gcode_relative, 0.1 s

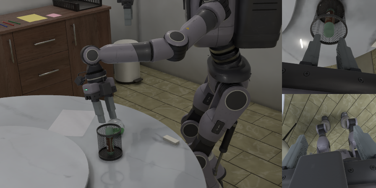R 402 29 308, 0 0 -100, 0 -100 0, 94. L 444 639 139, -21 23 -95, -74 -68 0, 34. Camera 271 1851 762, 4 -91 -41, -100 -3 -4

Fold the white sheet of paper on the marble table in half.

T2 G91 G1 X10.5 Y-18.1 Z0.4 A-1.0 B-1.2 C3.1 S23.6
